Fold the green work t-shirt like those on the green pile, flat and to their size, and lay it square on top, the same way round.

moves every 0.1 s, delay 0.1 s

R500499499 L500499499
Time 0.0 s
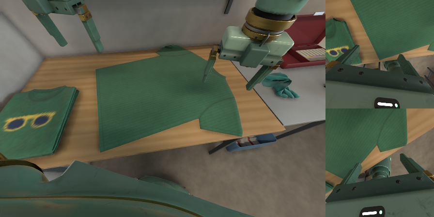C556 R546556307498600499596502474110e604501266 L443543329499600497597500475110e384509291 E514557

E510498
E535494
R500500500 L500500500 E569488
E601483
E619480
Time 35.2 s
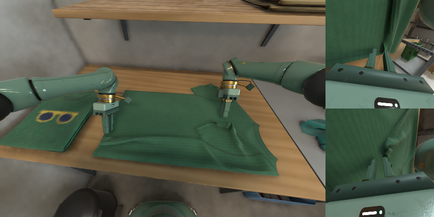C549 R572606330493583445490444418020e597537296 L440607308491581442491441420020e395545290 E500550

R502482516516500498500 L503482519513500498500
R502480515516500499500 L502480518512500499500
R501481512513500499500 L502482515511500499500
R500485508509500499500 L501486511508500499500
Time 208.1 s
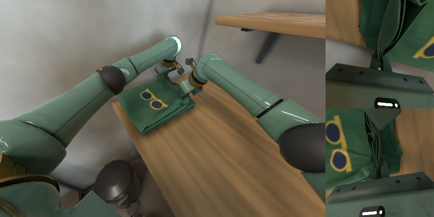C543 R526584361474587542582497557006e568547272 L499585397481592535418505443007e458546329 E528544

R503505502500500501500 L503506501
R502504501500500501500 L503504501500500501500
hold
hold
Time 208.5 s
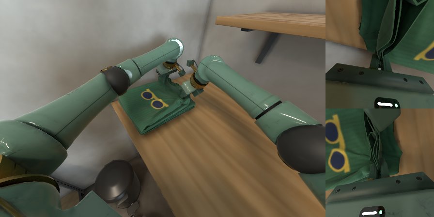C543 R527586361473587541582499557007e568548272 L500587398480592535418504442007e461546329 E528544

hold
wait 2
R501500501500500499531 L501500501500500499530
R503500502 L503500502501500499500
R505500504501500498500 L505500503502500498500
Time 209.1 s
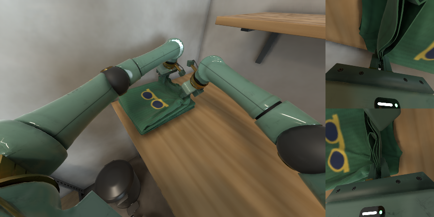C543 R528586362473587541582498557036e567548272 L500587398481592535418505442032e461546329 E528544

R506499504502500497500 L507500503502500497500
R507499505503500497500 L507500504502500497500
R508499505503500497500 L508500505503500497500
R509499505503500496500 L509499506503500496500
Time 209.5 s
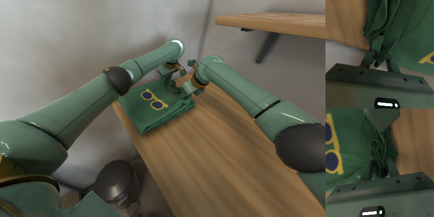C543 R530586364476587544582494557038e567547272 L503588400484591538419509443037e463546328 E528544

R509499506503500496500 L508499506503500496500
R508499506503500496500 L508499505503500496500
R508500505503501496500 L508499505503500496500
R508500505503500496500 L508499505503500496500
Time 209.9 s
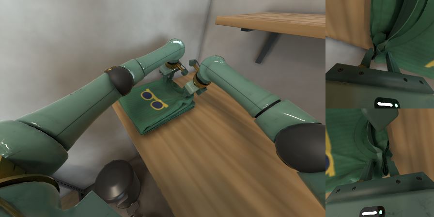C543 R534586366481586547581487557038e566547272 L507588403489590541419516443037e465546328 E528544

R508499505503500496500 L508499505503501496500
R508499505503500496500 L508499505503500496500
R508499505503500496500 L508499505503500496500
R508500505503500496500 L508499505503500496500
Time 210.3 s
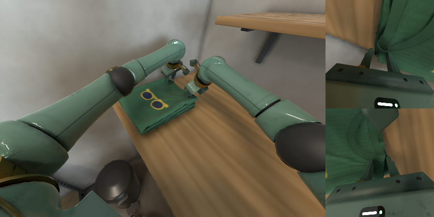C543 R537586369486585551580480556038e566547272 L510588405494589545421523444037e466546328 E528544

R508499505503500496500 L507500505503500496500
R508499505503500496500 L508499505503500496500
R508498505503500496500 L508498505503500496500
R508499505503500496500 L508498505503500495500
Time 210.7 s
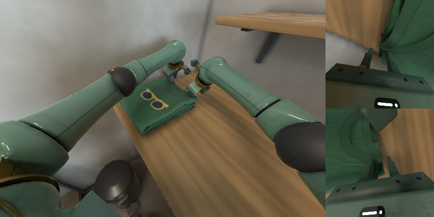C543 R541586371491584554579473555038e566546272 L514588407499588548422529445037e467546327 E528544

R507499505503501496500 L507499505504500495500
R507499505503501495500 L507499505504500496500
R507498505503500495500 L507499505503500496500
R508498504503500496500 L507498505503500496500
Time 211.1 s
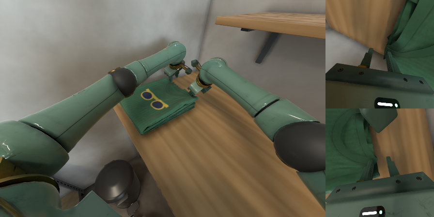C543 R544586373497582557577466553038e565546273 L517588410504585552424537446037e468546327 E528544

R507499504503500497500 L507498505503500496500
R505499503502500497500 L505499503502500497500
R503499502501500498500 L504499502501500498500
R501499501501500499500
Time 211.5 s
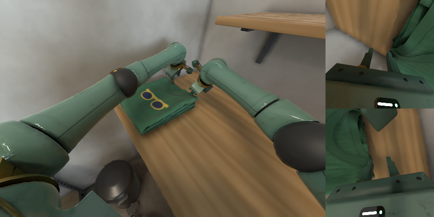C543 R546586375500580560576461552038e565546273 L519588412508583555426542447037e469546327 E528544

hold
hold
hold
R500499499
